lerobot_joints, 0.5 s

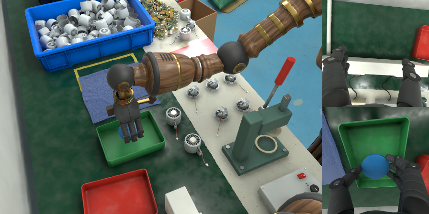R joints 44 7 56 5 -100 -93, 679 -303 67, 0 0 -100, 1 100 0, 63, tips 0 -41 145, 23 31 147, 0 40 147, -23 34 146. L joints 40 0 90 0 -107 90, 698 236 230, 39 0 -92, 0 -100 0, 126, tips 0 76 145, 23 -74 147, 0 -74 147, -23 -74 147. Torso joints 745. Camera 800 283 857, -24 -61 -76, -92 39 -2
{"right_j1.pos": 43.7, "right_j2.pos": 6.5, "right_j3.pos": 56.2, "right_j4.pos": 4.6, "right_j5.pos": -100.3, "right_j6.pos": -93.2, "right_grip.pos": 50, "right_thumb_x.pos": 0.0, "right_thumb_y.pos": -40.5, "right_thumb_z.pos": 144.7, "right_index_x.pos": 23.0, "right_index_y.pos": 31.5, "right_index_z.pos": 146.5, "right_middle_x.pos": 0.0, "right_middle_y.pos": 40.1, "right_middle_z.pos": 146.6, "right_ring_x.pos": -23.0, "right_ring_y.pos": 34.4, "right_ring_z.pos": 146.5, "left_j1.pos": 39.8, "left_j2.pos": 0.0, "left_j3.pos": 89.7, "left_j4.pos": 0.1, "left_j5.pos": -106.7, "left_j6.pos": 90.0, "left_grip.pos": 100, "left_thumb_x.pos": 0.0, "left_thumb_y.pos": 75.7, "left_thumb_z.pos": 144.9, "left_index_x.pos": 23.0, "left_index_y.pos": -74.1, "left_index_z.pos": 146.5, "left_middle_x.pos": 0.0, "left_middle_y.pos": -74.1, "left_middle_z.pos": 146.5, "left_ring_x.pos": -23.0, "left_ring_y.pos": -74.1, "left_ring_z.pos": 146.5, "t1.pos": 744.8}

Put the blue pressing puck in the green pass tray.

{"right_j1.pos": 43.1, "right_j2.pos": 6.3, "right_j3.pos": 50.0, "right_j4.pos": 4.7, "right_j5.pos": -93.0, "right_j6.pos": -93.6, "right_grip.pos": 38, "right_thumb_x.pos": 0.0, "right_thumb_y.pos": -12.2, "right_thumb_z.pos": 138.5, "right_index_x.pos": 23.0, "right_index_y.pos": 18.7, "right_index_z.pos": 144.1, "right_middle_x.pos": 0.0, "right_middle_y.pos": 21.3, "right_middle_z.pos": 143.6, "right_ring_x.pos": -23.0, "right_ring_y.pos": 17.6, "right_ring_z.pos": 143.4, "left_j1.pos": 39.8, "left_j2.pos": 0.0, "left_j3.pos": 89.7, "left_j4.pos": 0.1, "left_j5.pos": -106.7, "left_j6.pos": 90.0, "left_grip.pos": 100, "left_thumb_x.pos": 0.0, "left_thumb_y.pos": 75.8, "left_thumb_z.pos": 144.9, "left_index_x.pos": 23.0, "left_index_y.pos": -74.1, "left_index_z.pos": 146.5, "left_middle_x.pos": 0.0, "left_middle_y.pos": -74.1, "left_middle_z.pos": 146.5, "left_ring_x.pos": -23.0, "left_ring_y.pos": -74.1, "left_ring_z.pos": 146.5, "t1.pos": 744.8}
